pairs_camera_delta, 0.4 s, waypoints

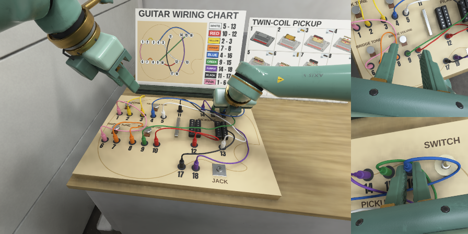R 168 -30 583, 3 23 97, 100 2 -3, 10. L -106 -74 371, 30 38 87, 80 40 -45, 33. Base. Head 0 41. Camera 408, 0 -75 -66

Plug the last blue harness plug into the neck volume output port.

R: position x=+1 y=+7 z=+7 rotation rx=-0.2 ry=+0.0 rz=+0.1 grip=-10 | L: position x=+0 y=+0 z=+1 | base forward=+0 left=+0 turn_left=+0.0 | head pan=-0.1 tilt=-0.1
